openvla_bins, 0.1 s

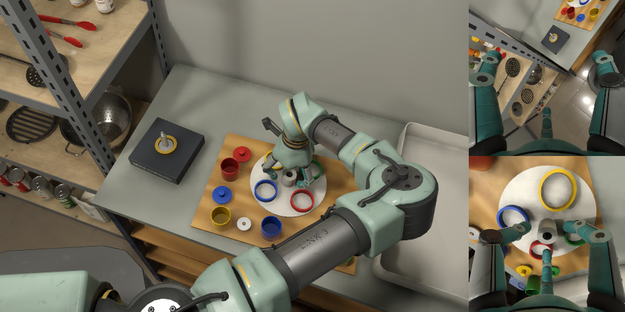R 136 41 1003, 3 52 85, 98 -16 7, 59, tips 0 -37 147, 33 19 147, -32 19 146. L -447 -51 653, 50 -4 86, 64 69 -34, 142, tips 0 82 147, 71 -41 147, -71 -41 147. Base. Camera 1784, -3 -52 -86

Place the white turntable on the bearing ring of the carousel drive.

127 128 129 128 128 128 88 128 122 130 135 132 130 120 132 130 128 128 128 128 128 128 255 128 128 128 128 128 128 128 128 128 128 128 128
